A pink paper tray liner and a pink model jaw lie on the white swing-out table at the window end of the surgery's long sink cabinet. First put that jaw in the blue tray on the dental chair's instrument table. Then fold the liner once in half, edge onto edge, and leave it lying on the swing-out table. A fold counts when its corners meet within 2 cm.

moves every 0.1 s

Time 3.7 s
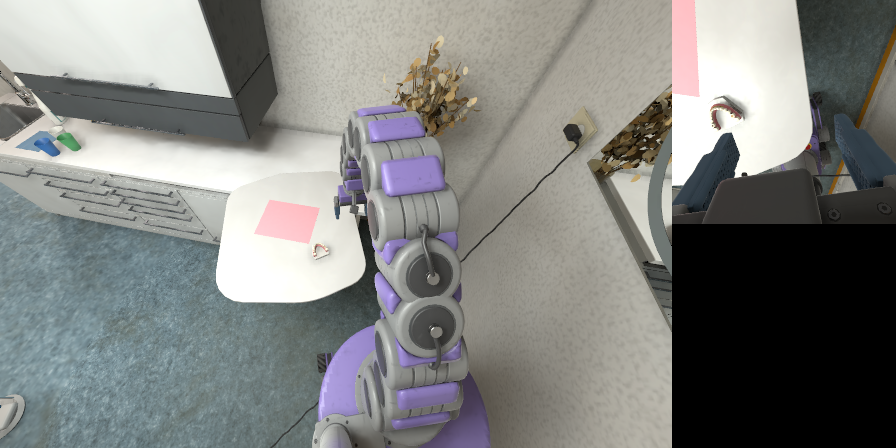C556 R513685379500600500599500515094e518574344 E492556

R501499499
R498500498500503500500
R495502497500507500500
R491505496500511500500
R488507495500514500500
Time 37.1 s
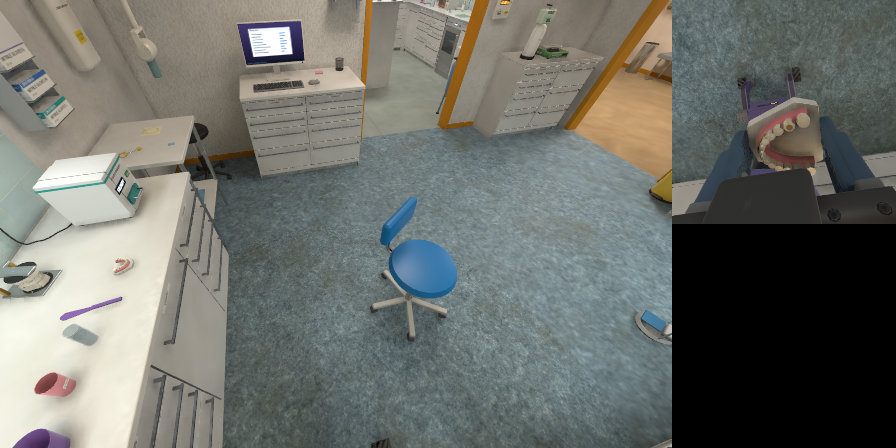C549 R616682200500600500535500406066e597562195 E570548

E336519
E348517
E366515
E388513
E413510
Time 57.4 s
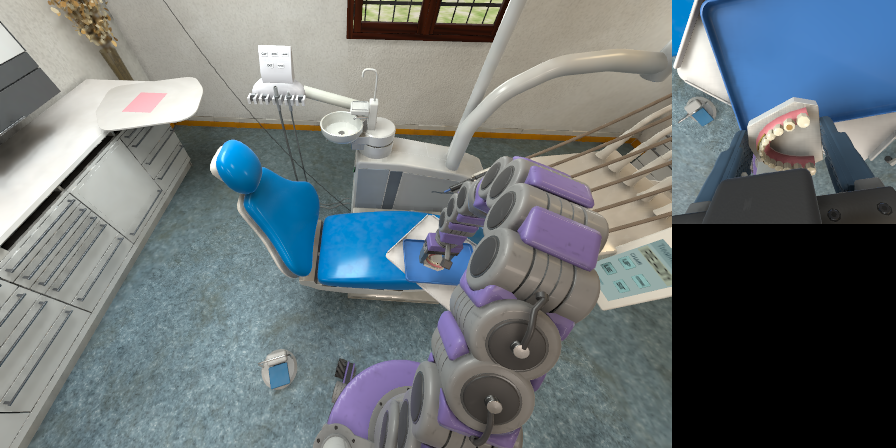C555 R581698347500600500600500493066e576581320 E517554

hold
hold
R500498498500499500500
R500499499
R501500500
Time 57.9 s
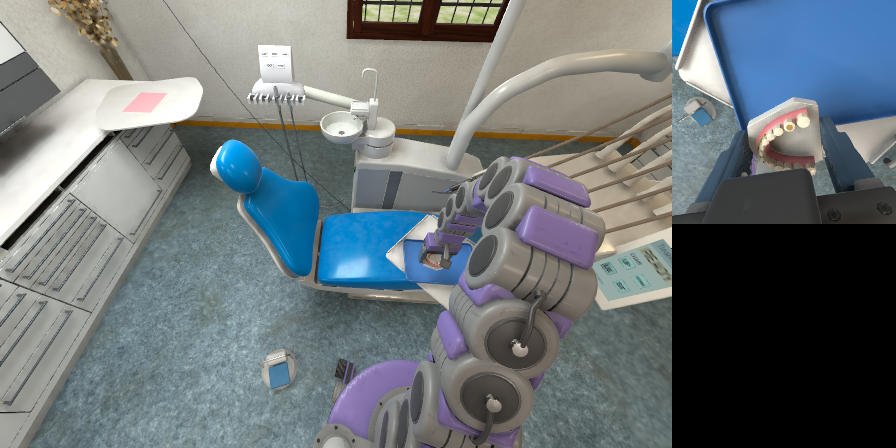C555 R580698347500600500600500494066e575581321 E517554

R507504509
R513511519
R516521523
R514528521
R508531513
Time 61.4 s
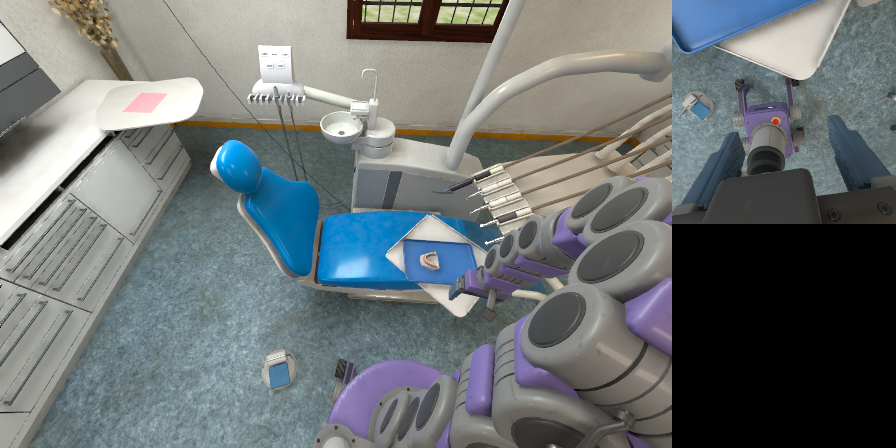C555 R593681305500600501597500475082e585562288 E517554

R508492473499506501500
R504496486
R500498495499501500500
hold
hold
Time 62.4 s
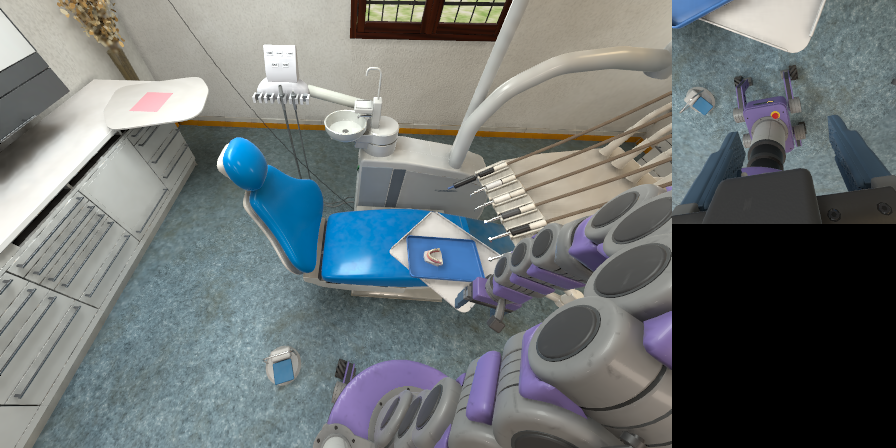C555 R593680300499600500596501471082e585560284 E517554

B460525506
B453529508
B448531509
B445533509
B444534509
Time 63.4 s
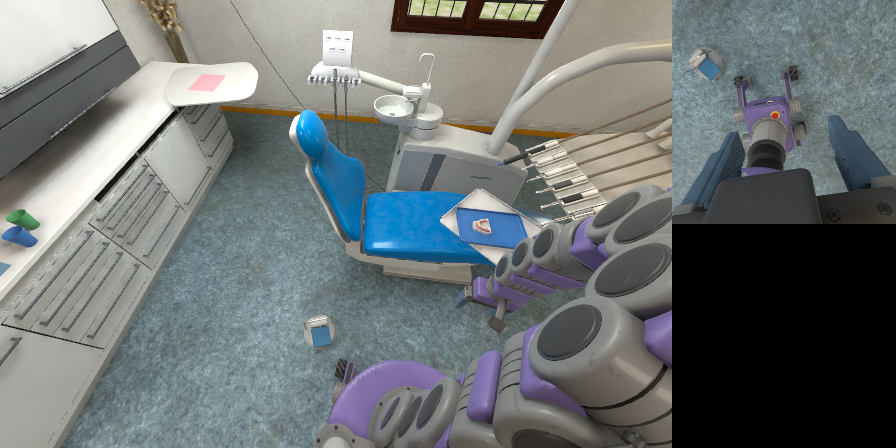C555 R595679300500600500596500471082e590560284 E517554

B472517505
B481511503
B491506501
B498504501
B500509502
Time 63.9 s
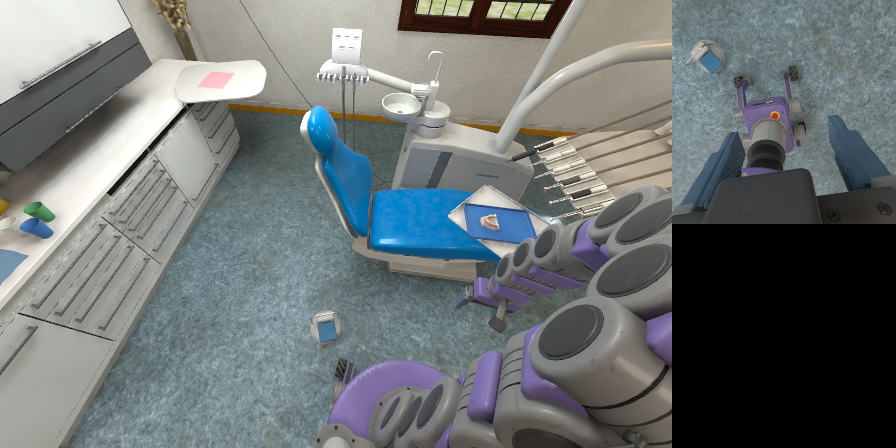C555 R595680300500600500596500471082e588560282 E517554

B498518502
B497527503
B496536505
B495543506
B493548507
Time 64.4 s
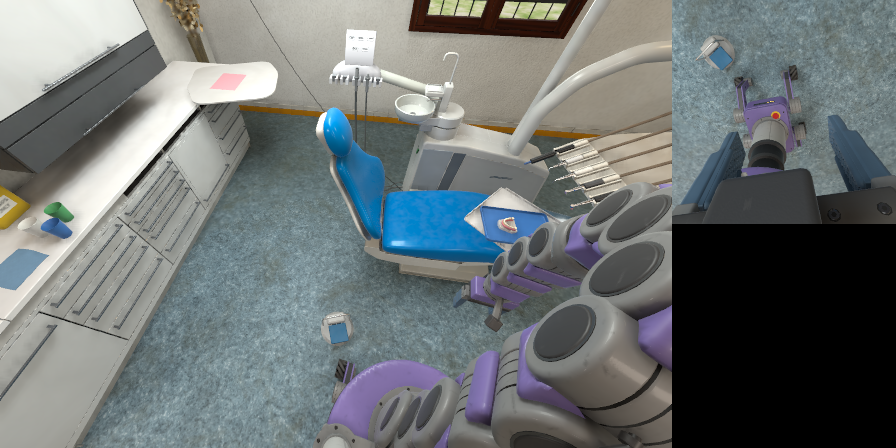C555 R592680301500600500596500471082e585560284 E517554

B492553508
B492558509
B492563509
B491566509
B490568510
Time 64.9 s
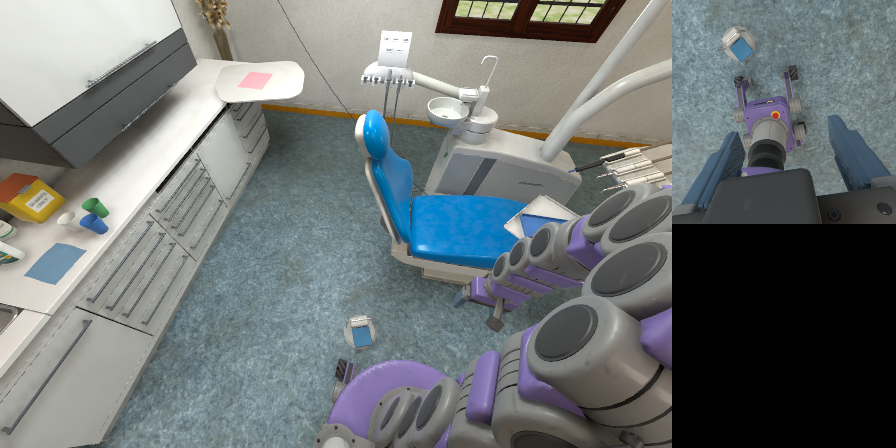C555 R593680300500600500596500471082e588560283 E517554

B490569510
B490569510
B491568510
B491565509
B491562509
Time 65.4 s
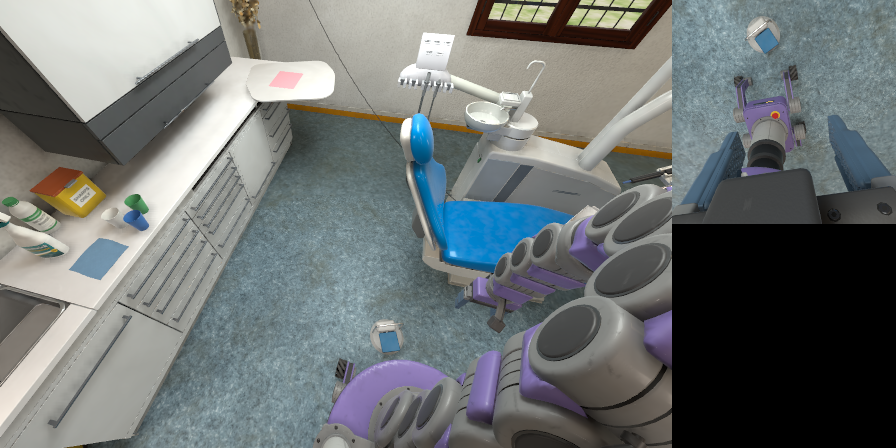C555 R595680300500600500596500471082e590560282 E517554

B492558508
B493552507
B494546507
B495539506
B496532505
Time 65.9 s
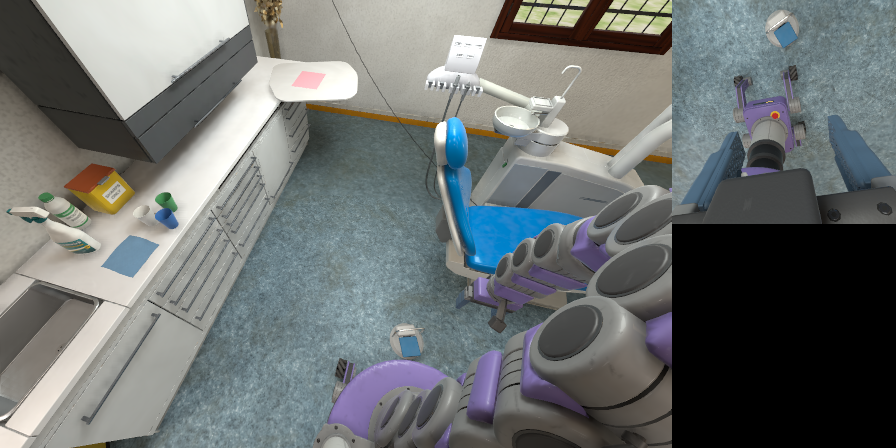C555 R596679300500600500596500471082e591560282 E517554

B497524503
B498516502
hold
B502504501
B507508502
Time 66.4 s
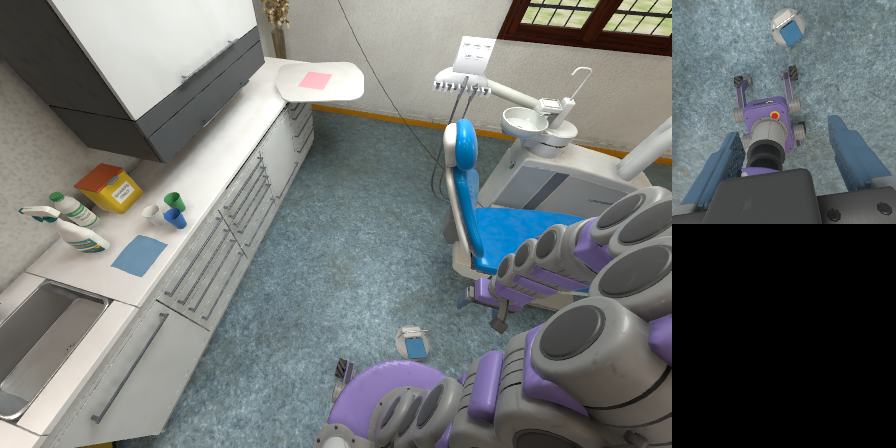C555 R596680300500600500596500471082e588560282 E517554

B513515503
B518523504
B524530506
B529535508
B534539508
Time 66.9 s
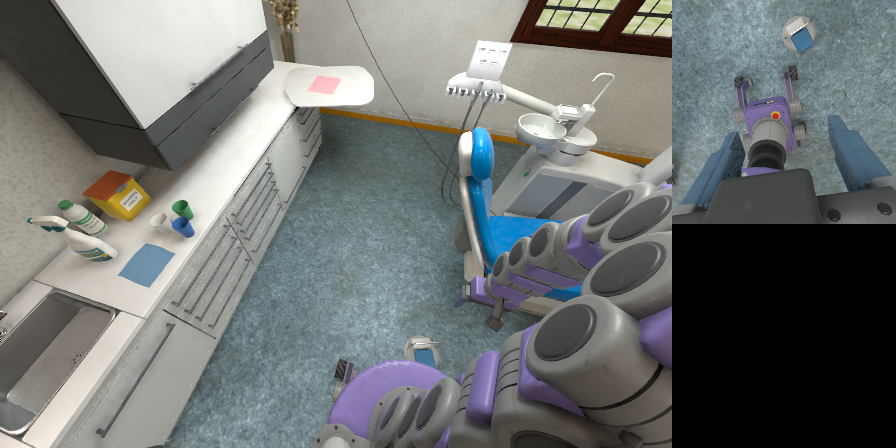C555 R593680301500600500596500471082e585560282 E517554

B537543509
B540547510
B542550511
B544551511
B545552511
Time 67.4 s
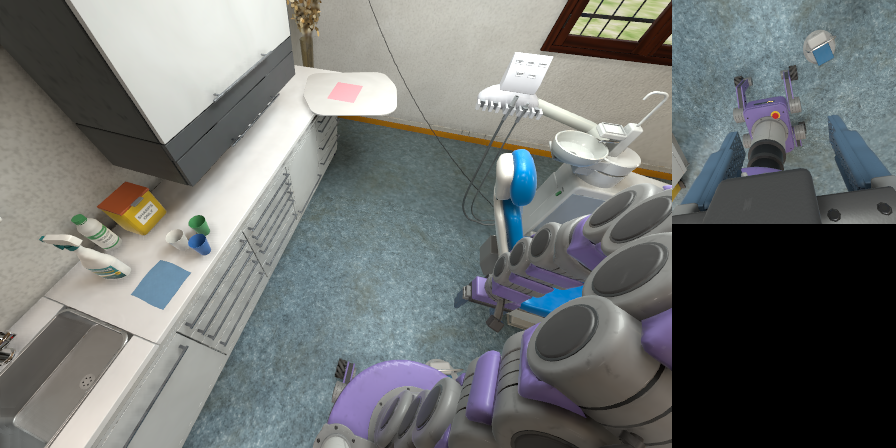C555 R594680300500600500596500471082e587560280 E517554

B544553511
B543552511
B542550510
B540547510
B536543509
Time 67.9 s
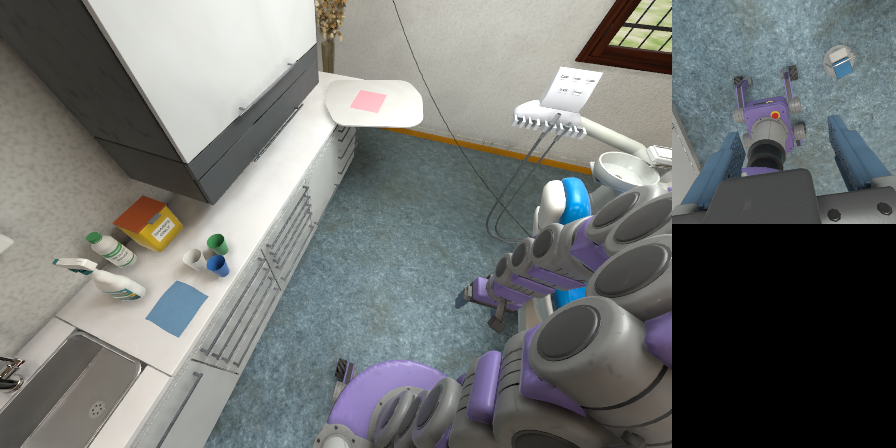C555 R595680300500600500596500471082e589560279 E517554

B532538508
B528533507
B523527506
B517521504
B512514503
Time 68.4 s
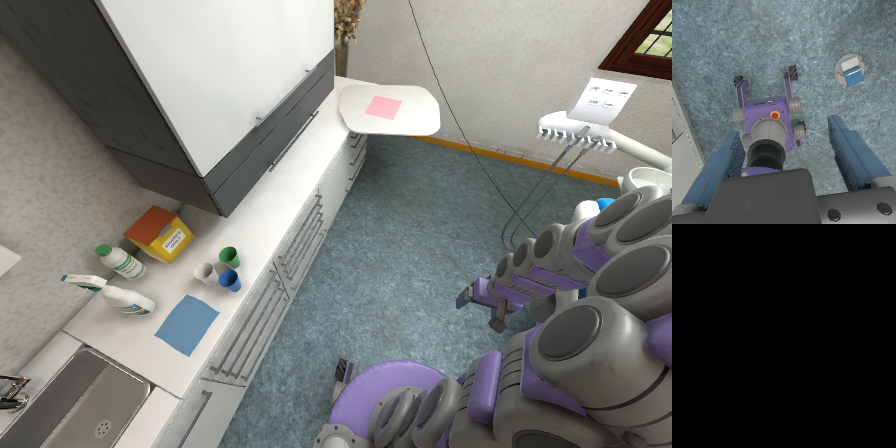C555 R596679299500600500596500471082e589560281 E517554

B506507502
B503501501
B506499500
B512499501
B518498502
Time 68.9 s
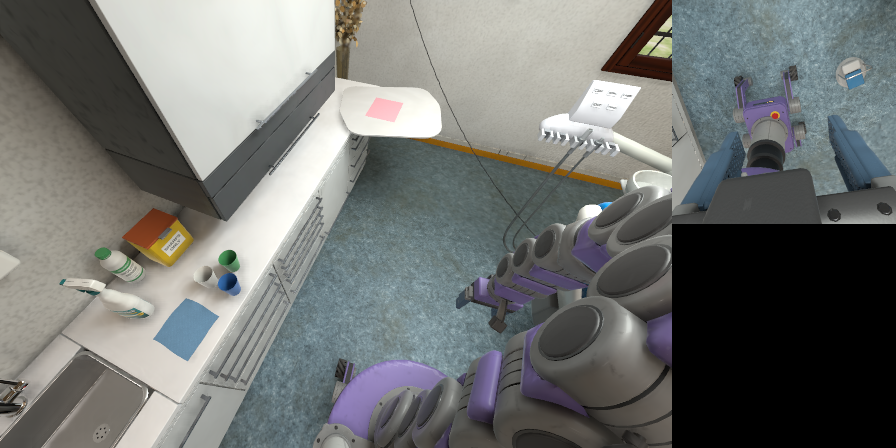C555 R595680300500600500596500471082e587560282 E517554

B525498503
B531497503
B536496504
B542496505
B547496505
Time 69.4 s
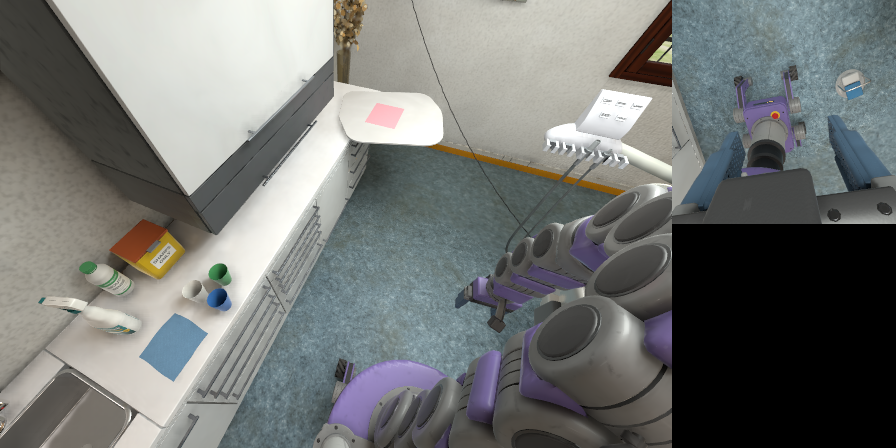C555 R595680300500600500596500471082e586560281 E517554

B551495505
B555494506
B560494507
B563494507
B566494507
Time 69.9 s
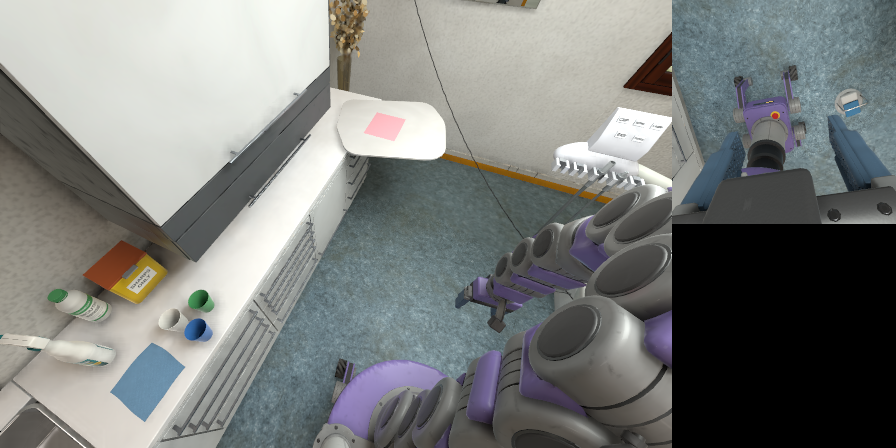C555 R594680300500600500596500471082e585560279 E517554

B568494507
B570493507
B572493508
B573493508
B572493508
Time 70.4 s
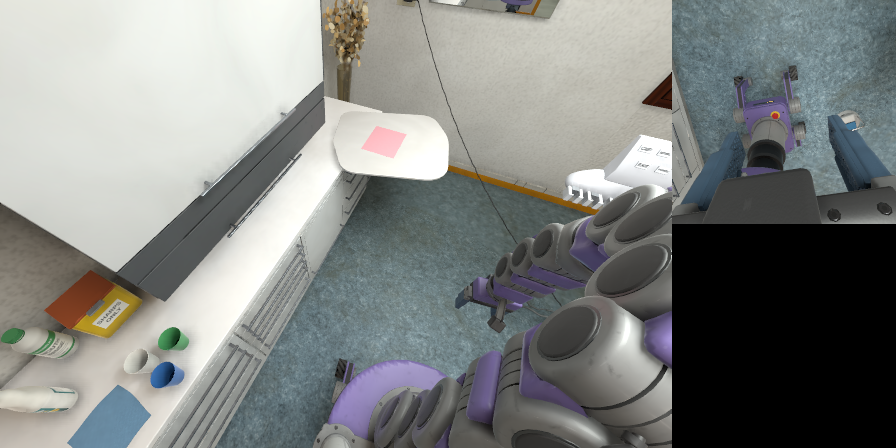C555 R594680300500600500596500471082e585560279 E517554

B572493508
B571494508
B570494507
B568493507
B566493507
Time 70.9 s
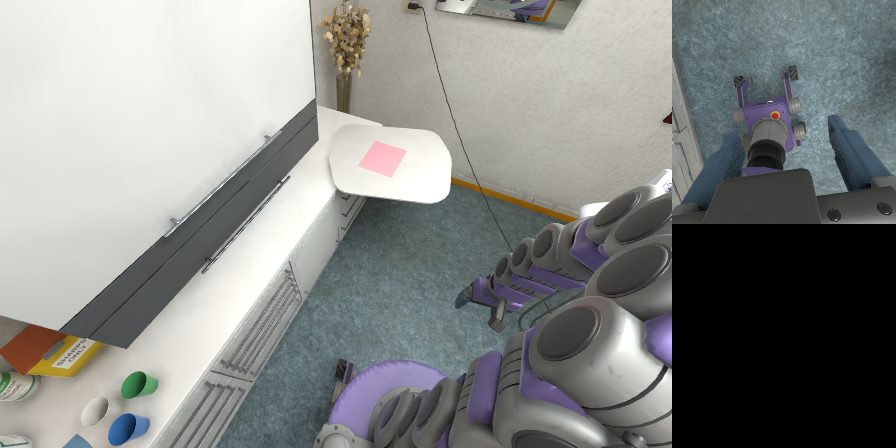C555 R594680300500600500596500471082e585560279 E517554

B563494507
B560495506
B555495506
B551495506
B547495505
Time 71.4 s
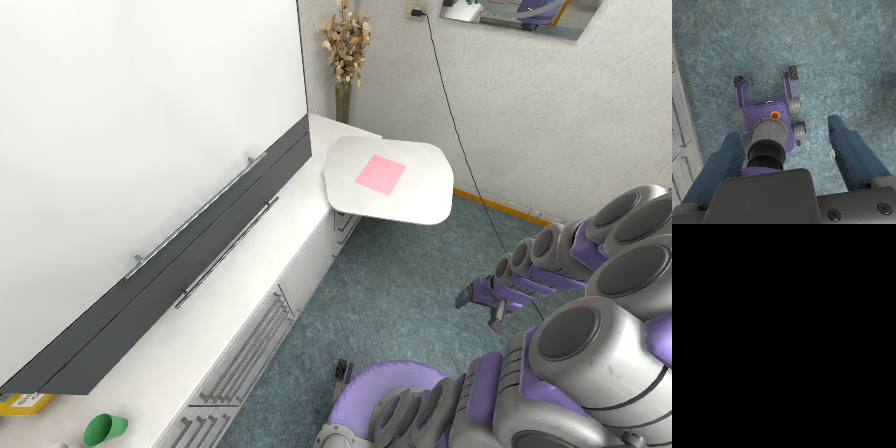C555 R594680300500600500596500471082e586560280 E517554

B542496504
B536497504
B530497504
B525498503
B519498502
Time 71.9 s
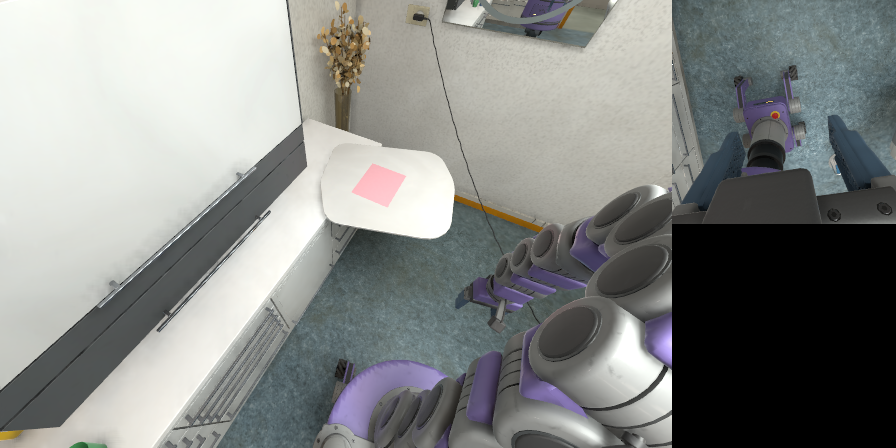C555 R594680300500600500596500471082e586560281 E517554

B512499501
B506499501
B504498503
B508495509
B516490519
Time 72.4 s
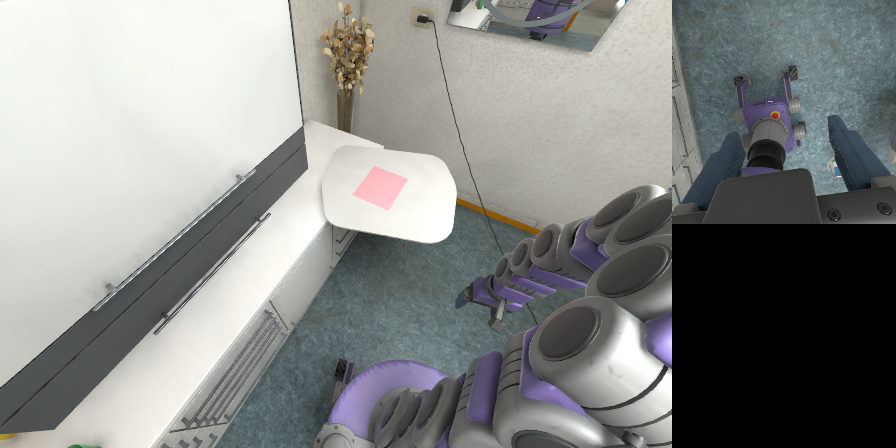C555 R595679300500600500596500471082e588560282 E517554

B525484528
B533479537
B540475545
B546473552
B551471557
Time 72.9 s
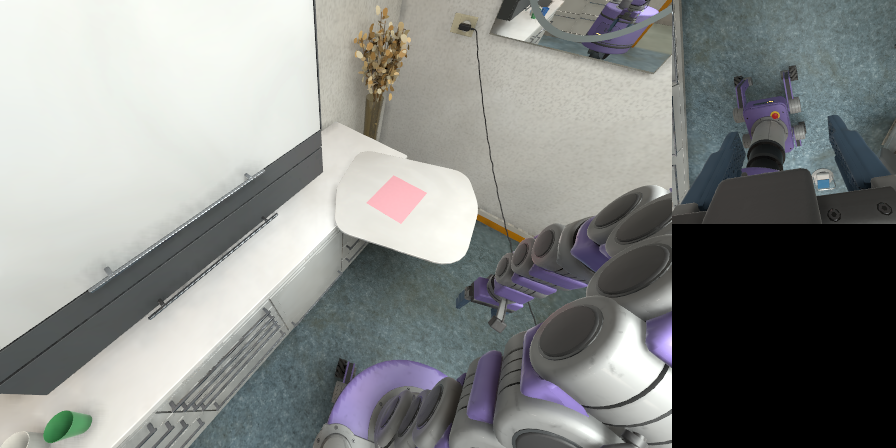C555 R595680300500600500596500471082e586560280 E517554

B555469561
B558467564
B559466565
B559466564
B557467563
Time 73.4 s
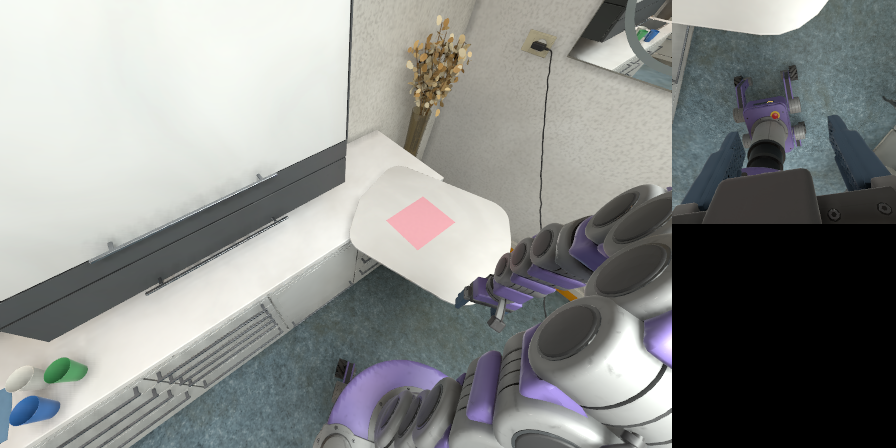C555 R594680300500600500596500471082e584560280 E517554

B554469560
B550471555
B545474550
B538478543
B531482535
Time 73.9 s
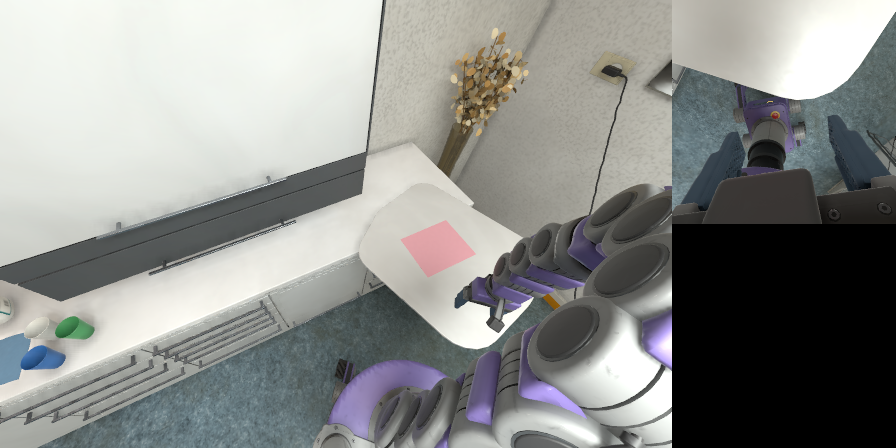C555 R593680300500600500596500471082e584560281 E517554

B523486526
B514490516
B506495507
hold
hold
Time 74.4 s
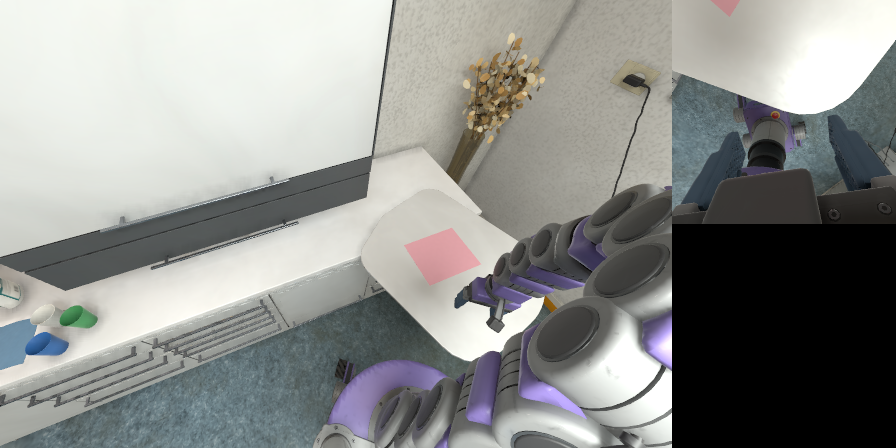C555 R594680300500600500596500471082e585560283 E517554

hold
hold
hold
R502498511500497500496
R503497525500493500489
